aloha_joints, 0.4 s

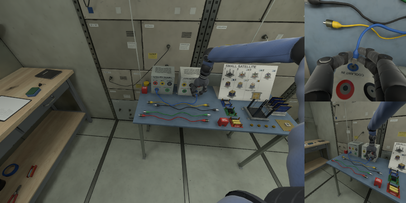R joints 101 49 -125 79 -62 9 40, 863 -524 68, 7 -1 -100, 14 99 0, 12, tips 0 -18 176, 15 16 177, -15 18 178. Torso joints 752. Base. Camera 136 -24 756, 71 -11 -70, -16 -99 -1
[1.762, 0.850, -2.175, 1.385, -1.088, 0.157, 0.691, 0.08, 0.000, -0.018, 0.176, 0.015, 0.016, 0.177, -0.015, 0.018, 0.178, 0.752, 0.000, 0.000, 0.000]

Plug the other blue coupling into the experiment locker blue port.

[1.748, 0.826, -2.177, 1.338, -1.085, 0.171, 0.658, 0.00, 0.000, -0.001, 0.169, 0.015, 0.004, 0.173, -0.015, 0.003, 0.172, 0.752, 0.000, 0.000, 0.000]
